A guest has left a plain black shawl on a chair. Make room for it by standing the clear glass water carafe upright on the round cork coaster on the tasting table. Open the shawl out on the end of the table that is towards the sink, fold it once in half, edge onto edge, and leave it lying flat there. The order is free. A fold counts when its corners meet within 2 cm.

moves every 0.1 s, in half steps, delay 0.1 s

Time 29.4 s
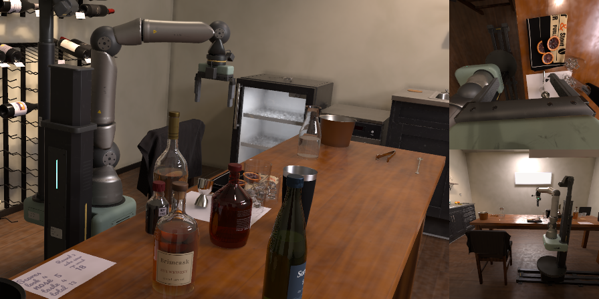C513 R500567710500600500590500457110e411522701

hold
B503500500
B512500500
B525500500
B537500500
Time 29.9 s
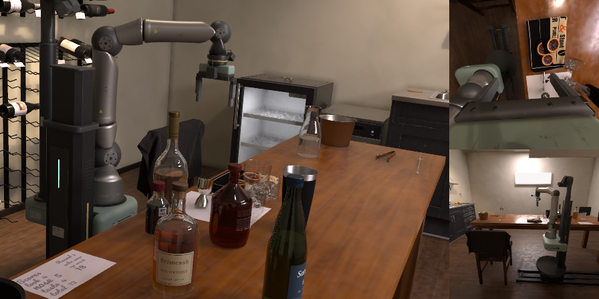C513 R501567713500600500590500457110e412522703

B546500500
B554500500
B559500500
B563500500
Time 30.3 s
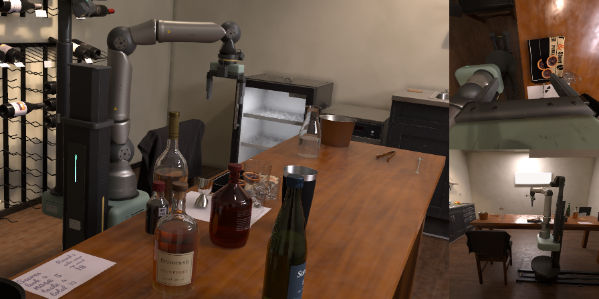C513 R510567732500600500590500457110e420522721

B564500500
B562500500
B558501500
B552501500
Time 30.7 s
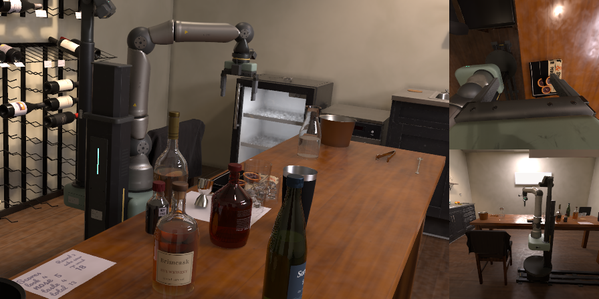C513 R522567758500600500590500457110e432522746

B544499500
B533499500
B522501500
B511501500
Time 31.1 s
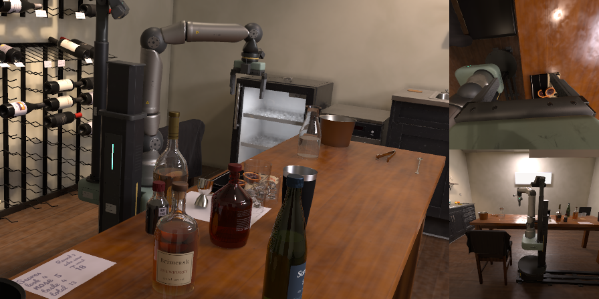C513 R530567774500600500590500457110e440522764

hold
hold
hold
hold
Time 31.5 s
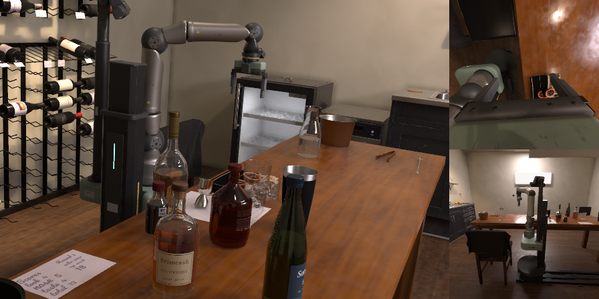C513 R530567775500600500590500457110e441522767

R519502516501506497500
R539504532505512496500
R558506548506518493500
R569504554507524491500
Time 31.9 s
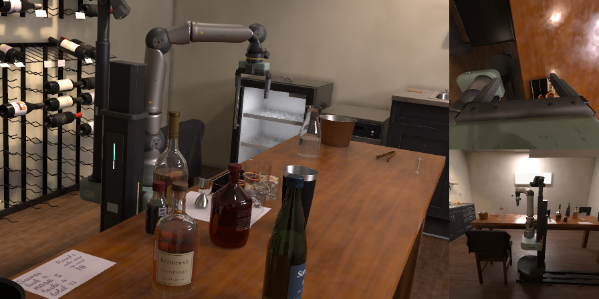C513 R536568780502600502588499452110e445522769

R577506564509526490500
R580506565511526489500
R580506565511526489500
R580506565509526490500
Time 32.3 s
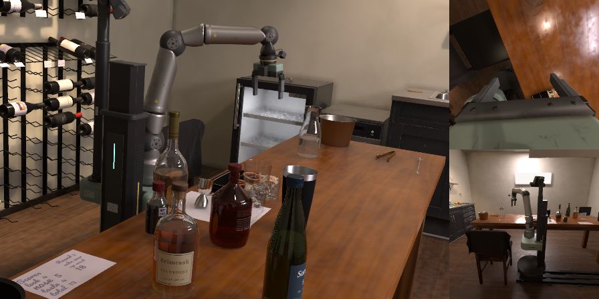C513 R551569792509599506578497437110e457524779

R582506564509526490500
R582508564511526489500
R582506564511526489500
R582506564511526489500
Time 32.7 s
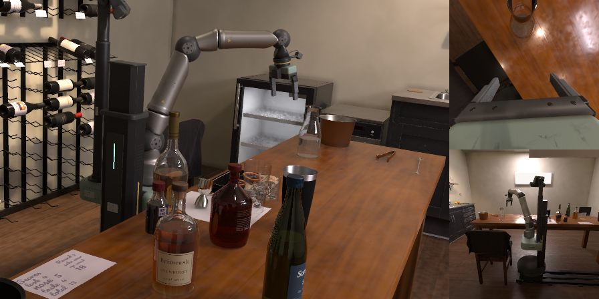C513 R571570808519598511562497421110e470528788

R582506564511526489500
R579506563508526488500
R576506560508524488500
R569504554509520490500
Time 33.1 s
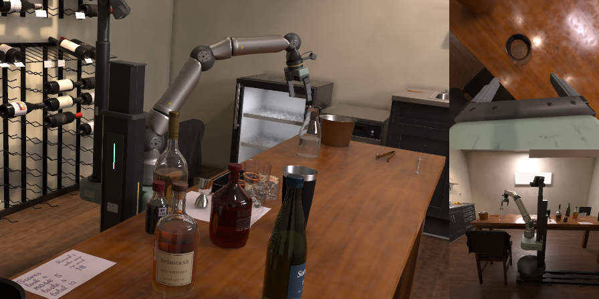C513 R589572822529595512545498410110e484537797

R553504541508516493500
R537504528505512496500
R519500514503506497500
hold
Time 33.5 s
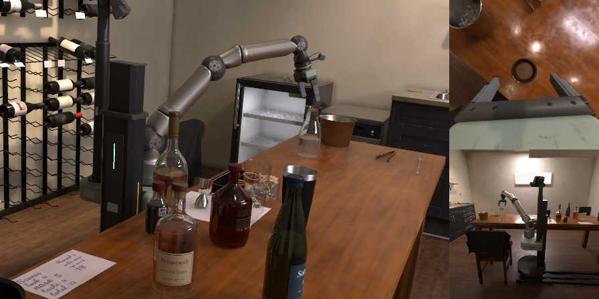C513 R600572829534593513534500406110e495546802

R500498500
hold
hold
R507518501
R515538505
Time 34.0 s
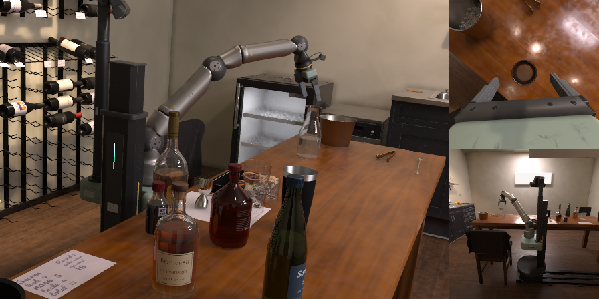C513 R600572830535593513534500406110e496547802

R518548508
R517548506
R517548506
R518548508
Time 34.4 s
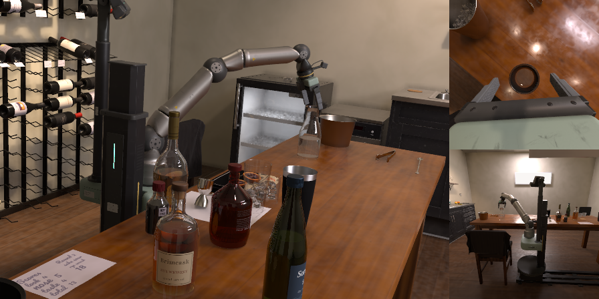C513 R604582831535593513534500406110e497548804

R516542507
R512536504
R508518503
hold
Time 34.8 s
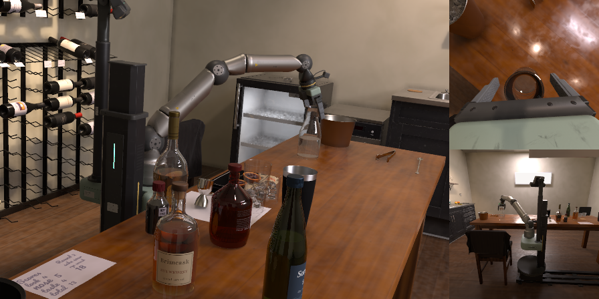C513 R607591832535593513534500406110e499551805

R500500500
R500500500500500500460
R500500500500500500460
R500500500500500500460
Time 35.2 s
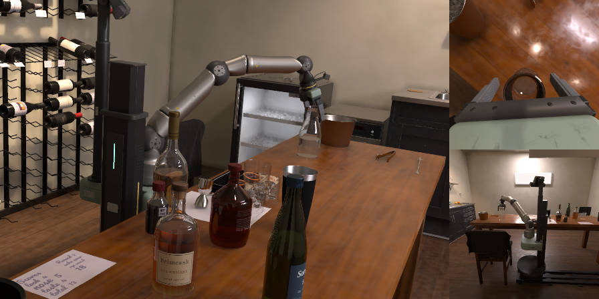C513 R608592832535593513534500406102e500551805

R500500500500500500460
R500500500500500500490
R500500500500500500490
R500500500500500500490
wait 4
R500496500
R500488500e498490505
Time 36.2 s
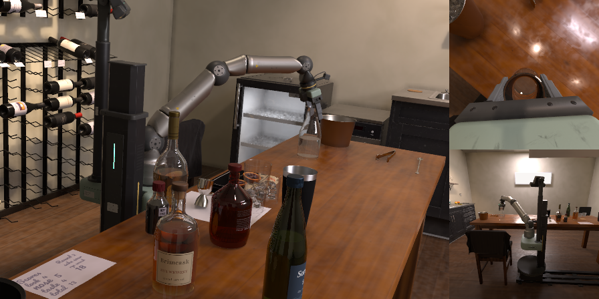C513 R608592832535593513534500406068e500551805

R500476500e498476505
R497458499e498464501
R497448499e501460497
R497434499e503460497
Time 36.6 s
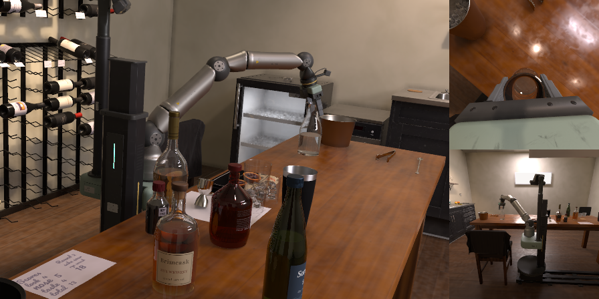C513 R608587832535593513534500406068e499547806

R497438499e501460497
R499452498e499460498
R500460500e500460500
R497454499e500460500
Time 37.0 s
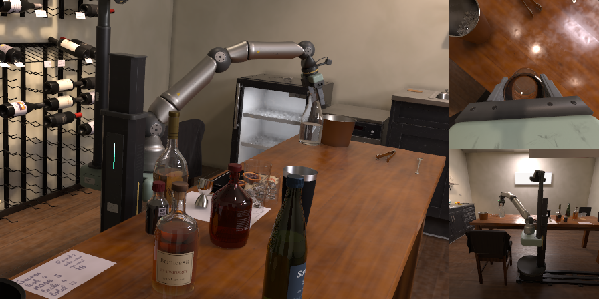C513 R608576832535593513534500406068e500538806

R497452499e500460500
R497452499e500458500
R498454501e499458498
R497454499e499458498
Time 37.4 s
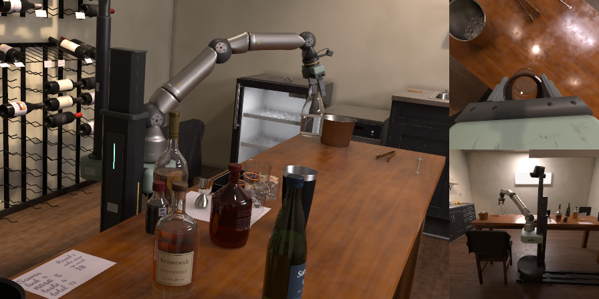C513 R608566832535593513534500406068e500529806

R499454498e500460500
R497456499e500458500
R498454501e500458500
R497452499e500458500
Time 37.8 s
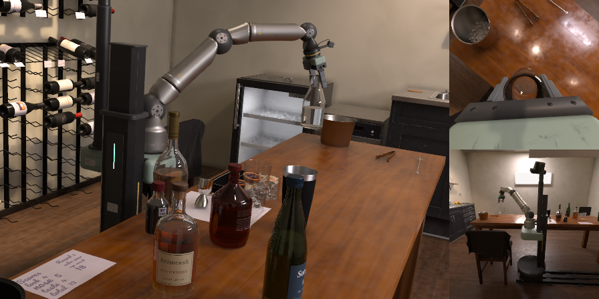C513 R608559832535593513534500406068e500520806

R497454499e499458498
R497458499e499458498
R497466499e498458501
R497478499e498472501
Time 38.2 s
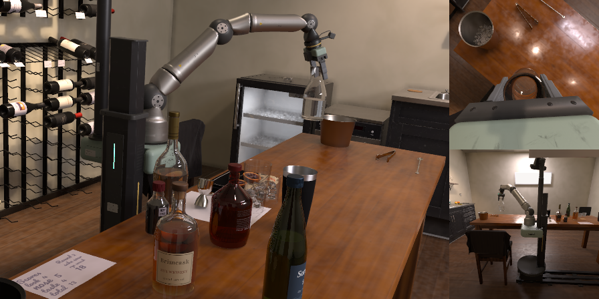C513 R608549832535593513534500406068e500510806

R498488501e501490502
Re503502501
hold
hold
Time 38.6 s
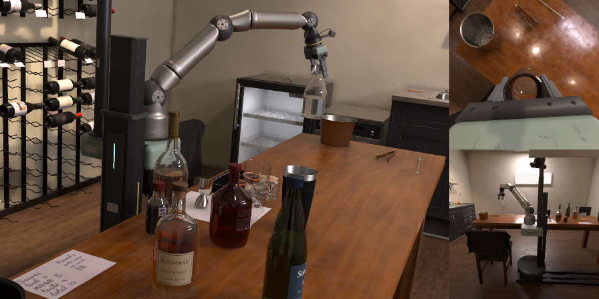C513 R608548832535593513534500406068e499507806

hold
R488484475500506500500
R476474451500510500500
R466464427498512501500
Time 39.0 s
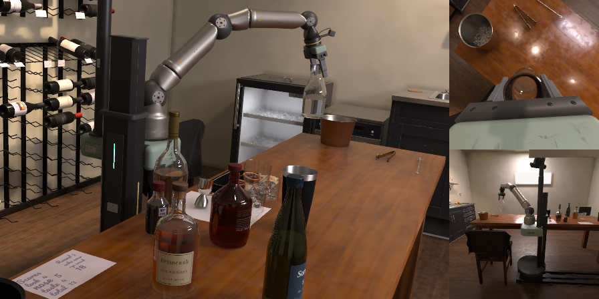C513 R606547829536593512531500405068e498505806

R462462416499516503500
R459460409500518500500
R455456406500518500500
R455458406500518500500
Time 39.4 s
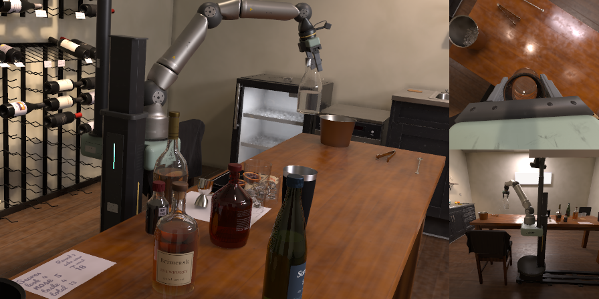C513 R598539810537593507520500402068e488496800

R455458406500518500500
R456458408500518500500
R456458408501518502500
R457458405501518502500
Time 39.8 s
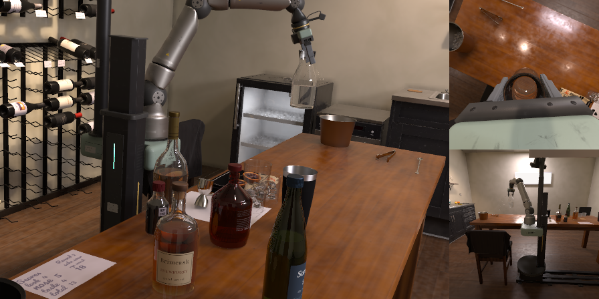C513 R588531790537593502506500400068e477488792

R457456405500518500500
R455458406500518500500
R456458408500518500500
R456458408500518500500
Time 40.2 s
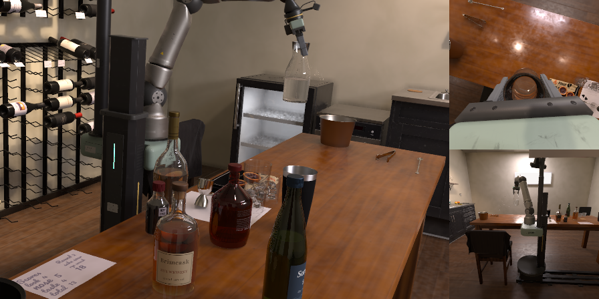C513 R579523769537593497492500400068e469483784

R456458408500516500500
R459460404499518498500
R461462404500518500500
R465466402500518500500
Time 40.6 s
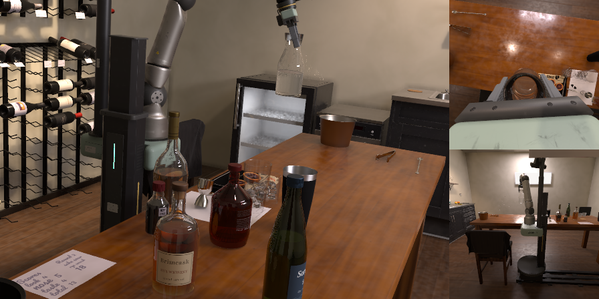C513 R569515748536593492479500402068e463481778

R470472400500518500500
R473476396500520500500
R477480395500520500500
R483482393497522499500
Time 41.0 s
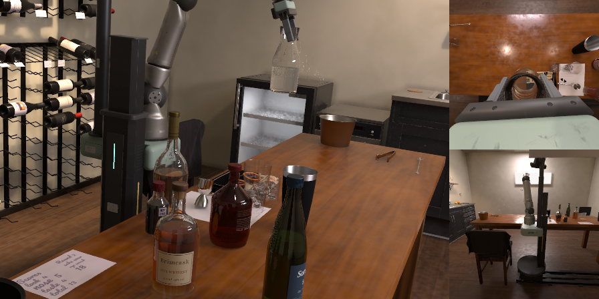C513 R563510726534593488465501406068e465481774

R488486390497522499500
R491492392500520500500
R493496391500520500500
R495496396498520501500
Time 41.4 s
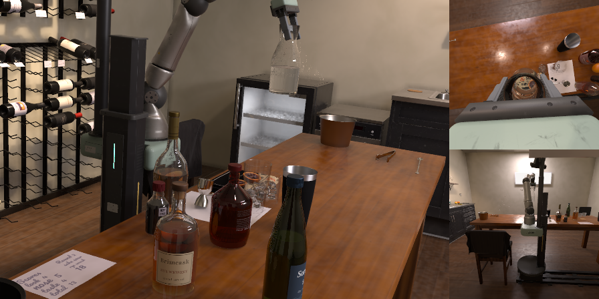C513 R560509701532593482451501413068e475485769

R495494407498518501500
R496496426498514501500
R496496448498510501500
R497494477500506500500
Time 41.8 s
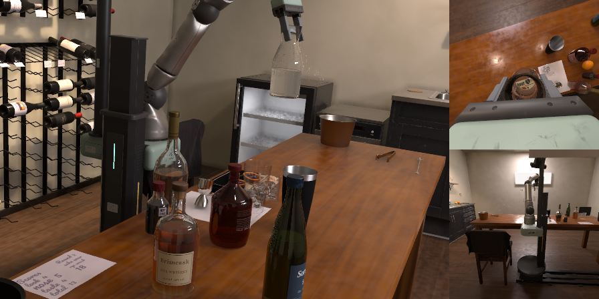C513 R559509682530593477440500420068e486491758

R498494494
hold
hold
B499500500
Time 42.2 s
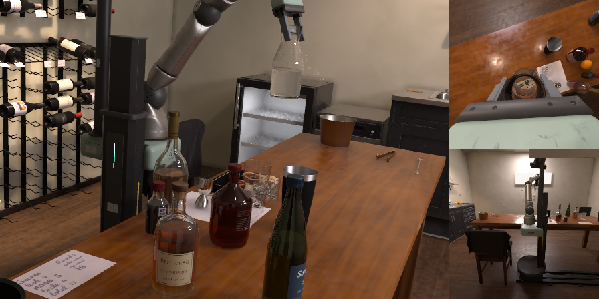C513 R559509680529593477439500421068e488492756

B497500500
B492500500
B487500500
B481500500
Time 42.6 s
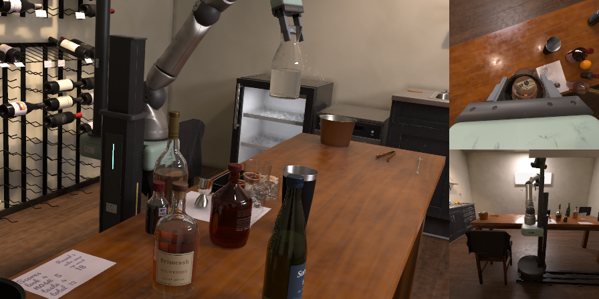C513 R558509679529593477439500421068e487492754

B476500500
B471500500
B467500500
B462500500
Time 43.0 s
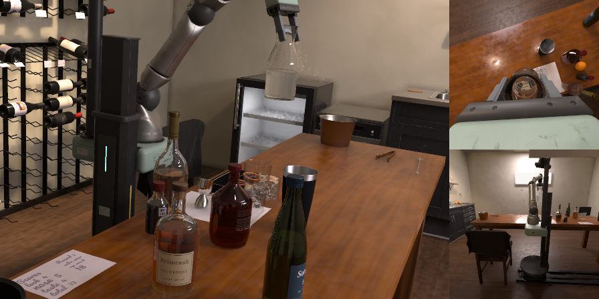C513 R554509670529593477439500421068e483492745

B457500500
B453499500
B449499500
R498496501 B445501500
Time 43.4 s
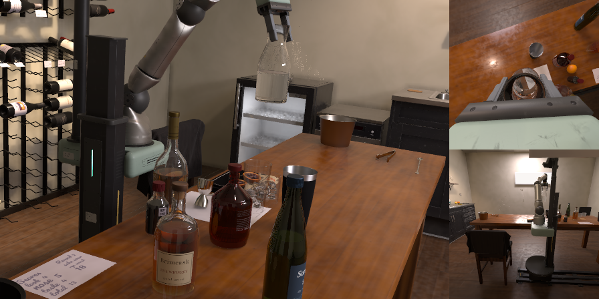C513 R545509650529593477439500421068e475492728

B441500500
B439499500
B436500500
B434500500
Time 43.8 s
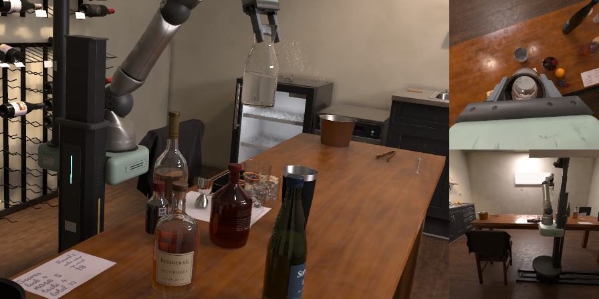C513 R534509626529593477439500421068e464492705

B431500500
B430500500
B428500500
B428500500
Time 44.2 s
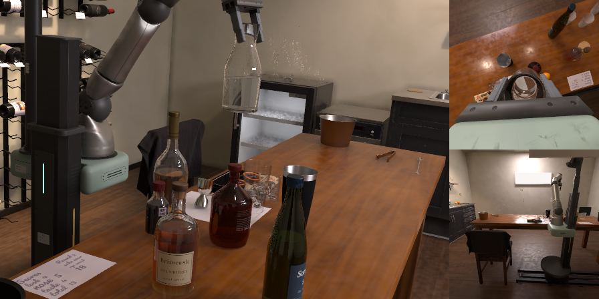C513 R521509599529593477439500421068e451492678

B427500500
B427500500
B427500500
B428500500
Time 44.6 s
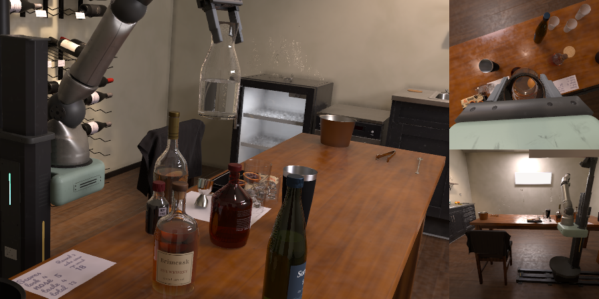C513 R507509569529593477439500421068e437492648

B429499500
B431499500
B433500499
B435500499
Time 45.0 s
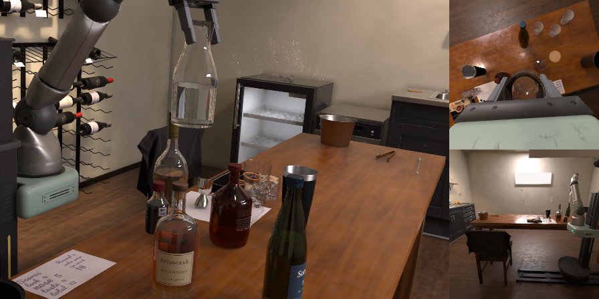C513 R494509541529593477439500421068e424492620

B438500500
B441500501
B444500500
B448500500
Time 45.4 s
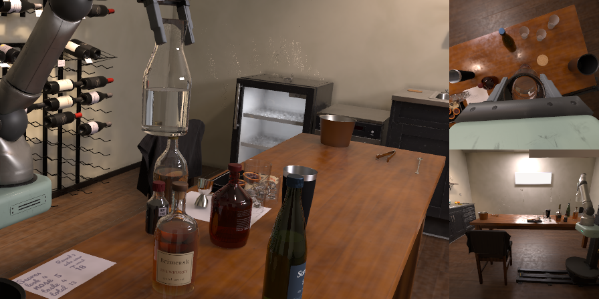C513 R482509516529593477439500421068e412492595

B451500500
B456500500
B460500500
B465500500
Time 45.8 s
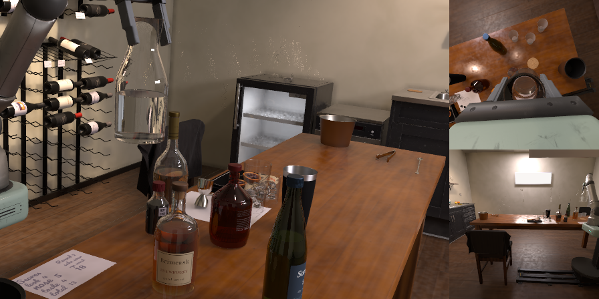C513 R473509497529593477439500421068e403492575

B470500500
B475500500
B480500500
B485500500
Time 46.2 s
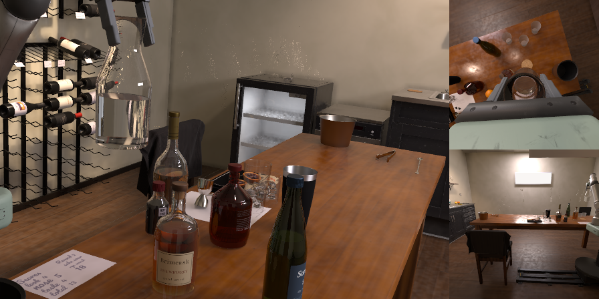C513 R468509486529593477439500421068e397492562

B490500500
hold
hold
hold
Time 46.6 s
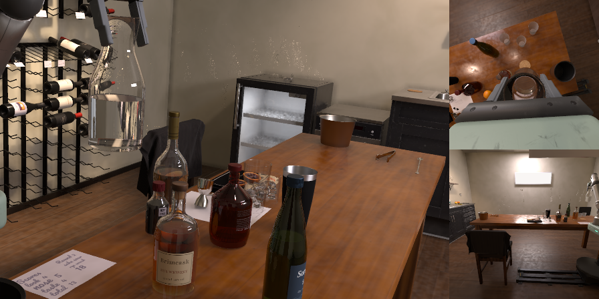C513 R467509482529593477439500421068e395492558

hold
hold
hold
R509514494
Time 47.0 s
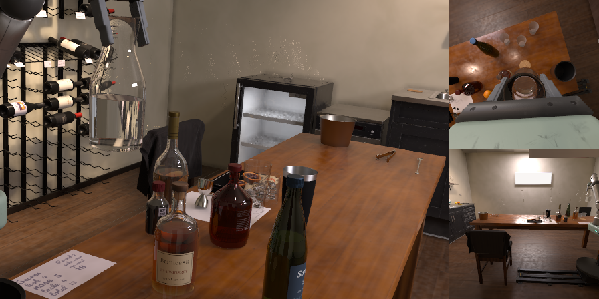C513 R467509483529593477439500421068e395492558

R520536485
R532558478
R535570475
R537578474
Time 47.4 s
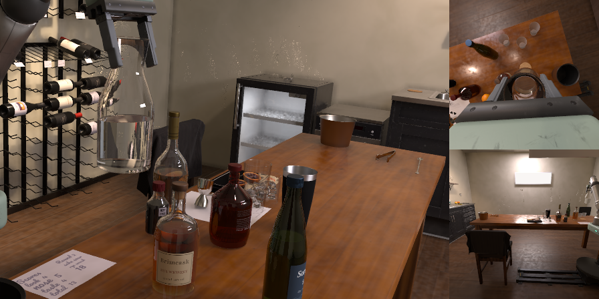C513 R472519479530593477439500421068e398494557

R537584474
R532586478
R527588482
R519592488
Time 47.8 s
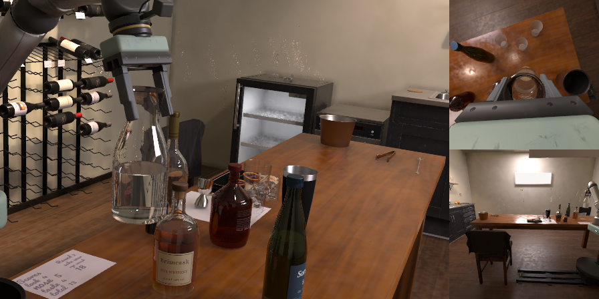C513 R480539473530593477439500421068e405499555

R511594491
R504594499e519514510
R501594502
R499586503
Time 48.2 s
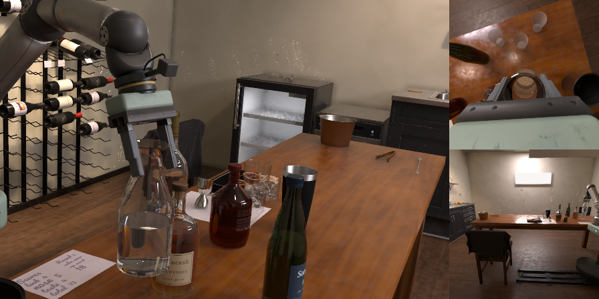C513 R483562471530593477439500421068e409503556

R496578500
R496560501
R496540501
R498518501
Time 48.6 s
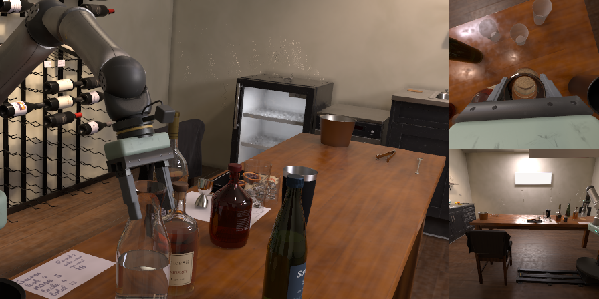C513 R483579471530593477439500421068e412505556

hold
hold
hold
hold
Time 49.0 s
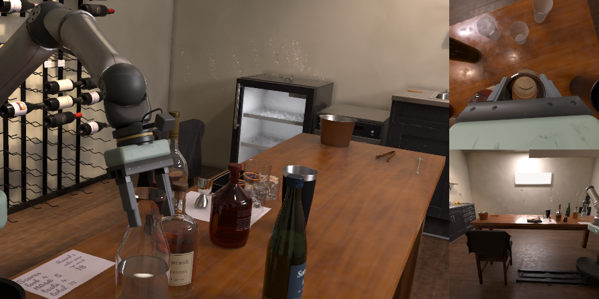C513 R483581471529593477439500421068e413506556

hold
R499492503
hold
hold
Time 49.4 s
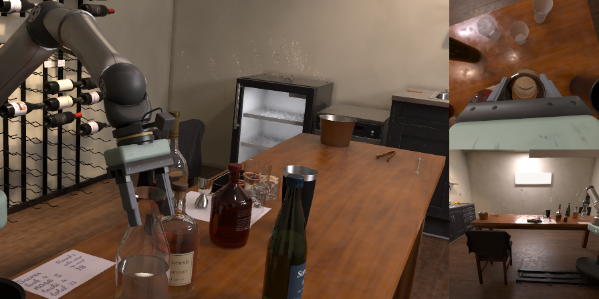C513 R483580471529593477439500421068e413506556

hold
R498498501
R496502501
R496504501
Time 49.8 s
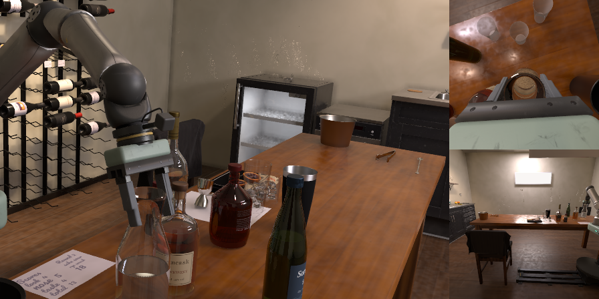C513 R483581471529593477439500421068e413506556

R499504503
R499506503
R498506501
R498506501
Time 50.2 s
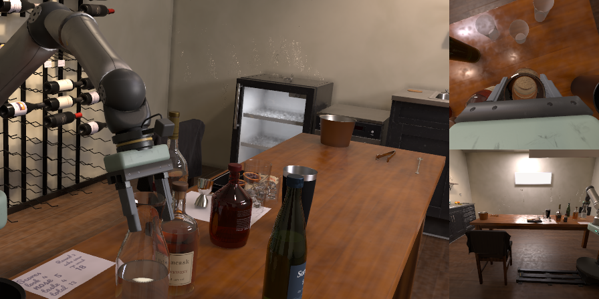C513 R483583471530593477439500421068e413506556

R498506501
R498504501
R498504501
R498506501
